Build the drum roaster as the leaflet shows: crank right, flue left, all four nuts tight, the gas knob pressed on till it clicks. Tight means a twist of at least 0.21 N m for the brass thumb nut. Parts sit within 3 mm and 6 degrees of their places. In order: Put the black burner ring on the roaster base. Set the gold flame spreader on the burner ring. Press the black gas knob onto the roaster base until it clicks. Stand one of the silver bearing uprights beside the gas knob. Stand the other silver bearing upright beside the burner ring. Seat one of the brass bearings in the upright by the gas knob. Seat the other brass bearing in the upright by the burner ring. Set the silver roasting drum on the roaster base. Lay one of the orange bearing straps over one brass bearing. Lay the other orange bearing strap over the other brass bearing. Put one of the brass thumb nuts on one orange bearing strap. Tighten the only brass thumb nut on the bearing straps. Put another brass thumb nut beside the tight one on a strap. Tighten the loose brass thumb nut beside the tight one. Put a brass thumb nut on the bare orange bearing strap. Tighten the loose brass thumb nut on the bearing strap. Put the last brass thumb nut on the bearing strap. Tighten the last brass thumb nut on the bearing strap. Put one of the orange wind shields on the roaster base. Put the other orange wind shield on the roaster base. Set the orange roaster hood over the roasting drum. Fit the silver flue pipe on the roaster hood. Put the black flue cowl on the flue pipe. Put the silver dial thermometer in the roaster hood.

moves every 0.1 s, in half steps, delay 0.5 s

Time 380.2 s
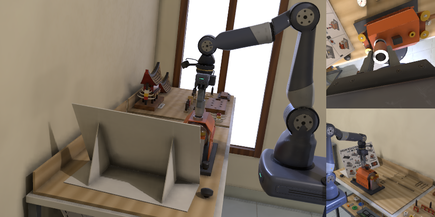C516 R549594604500600500522500598034e626501592

R500498503
hold
R502500501
hold
hold
R498500499
R498500496500498500500
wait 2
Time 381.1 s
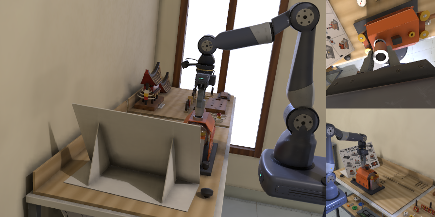C516 R549594605500600500522500598034e626501592

R500500500
R500504500
R500508500
R502510501
R502510501
R500510500
R500510500
